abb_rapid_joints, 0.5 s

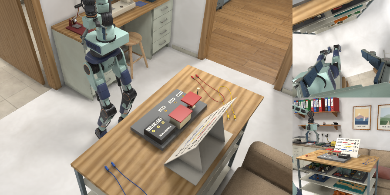R joints 28 -8 -20 118 -3 69 -47, 237 -250 344, 0 0 -100, 0 -100 0, 138. Torso joints 439. Base. Camera 1445 -1113 1201, -50 55 -66, 74 68 1
MoveAbsJ [28.1,-8.4,-20.0,118.5,-3.0,69.5,-46.9], vmax, fine, tool0;
g_MoveTo 138.0;
Set_torso [438.7];
Set_base [0.0,0.0,0.0];

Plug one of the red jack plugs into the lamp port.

MoveAbsJ [28.0,-8.4,-19.9,118.4,-3.1,69.5,-46.6], vmax, fine, tool0;
Set_base [67.7,59.4,1.5];
